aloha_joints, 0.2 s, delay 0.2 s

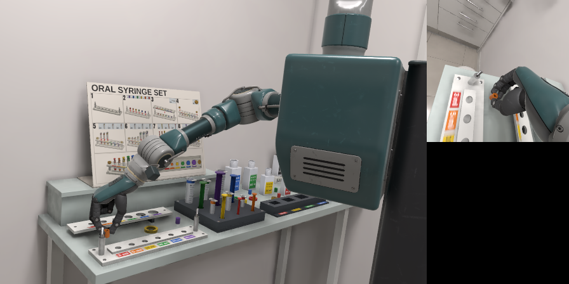R joints 86 28 -113 98 -125 33 -138, 542 45 44, 2 0 -100, 67 74 2, 4, tips 14 36 124, 24 58 126, 6 53 124, -10 40 63, -21 39 57. Torso joints 755. Base. Camera -87 645 411, 50 -85 -15, -85 -52 10
[1.496, 0.496, -1.978, 1.702, -2.189, 0.580, -2.406, 0.05, 0.014, 0.036, 0.124, 0.024, 0.058, 0.126, 0.006, 0.053, 0.124, -0.010, 0.040, 0.063, -0.021, 0.039, 0.057, 0.755, 0.000, 0.000, 0.000]

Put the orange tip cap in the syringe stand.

[1.469, 0.628, -1.960, 1.928, -2.350, 0.670, -2.288, 0.00, 0.016, 0.047, 0.121, 0.023, 0.050, 0.123, 0.006, 0.050, 0.123, -0.010, 0.040, 0.060, -0.020, 0.039, 0.054, 0.755, 0.000, 0.000, 0.000]
